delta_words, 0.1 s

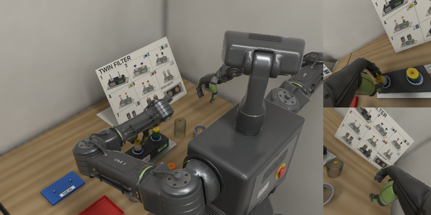R 199 909 1214, -1 100 0, -71 0 70, 42, tips 15 18 125, 23 75 125, 6 75 125, -10 40 66, -21 39 60. L -85 927 961, 0 100 1, 92 0 -40, 20, tips 15 -29 124, 24 -64 126, 6 -64 125, -10 -43 56, -22 -42 51. Base. Camera 1862, 0 62 78, 100 -1 0

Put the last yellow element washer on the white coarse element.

R right 0 open 1i500500500m500500500r500500500l500500500 L right 0 open 9t500505500i500494499m500494500r500500500l500501500 B500500500
